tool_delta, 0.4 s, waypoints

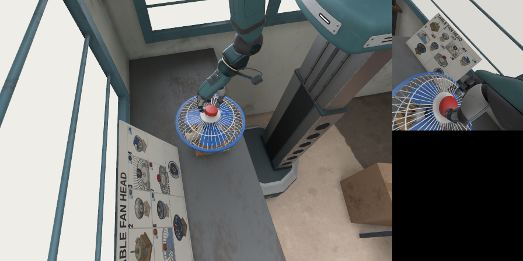R 29 553 418, 1 100 -2, -92 0 -38, 24, tips 15 20 124, 15 74 125, 6 43 74. Camera 779, -3 86 51, 100 3 0

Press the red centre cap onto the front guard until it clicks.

R486503503500500499518t499488500i500512500m500500500
